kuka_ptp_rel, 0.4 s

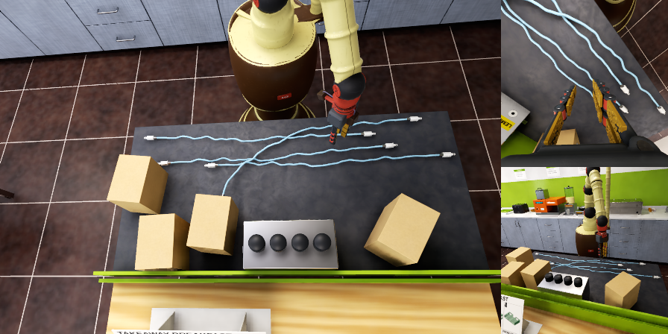R joints -13 7 33 107 1 29 -23, 496 113 147, 5 2 -100, -59 81 -2, 36. Torso joints 259. Base. Camera 940 -188 1148, -38 -2 -93, 22 97 -11

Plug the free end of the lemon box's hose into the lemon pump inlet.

PTP_REL {A1 -13.42, A2 3.27, A3 -0.52, A4 -3.91, A5 0.52, A6 1.30, A7 -1.51}
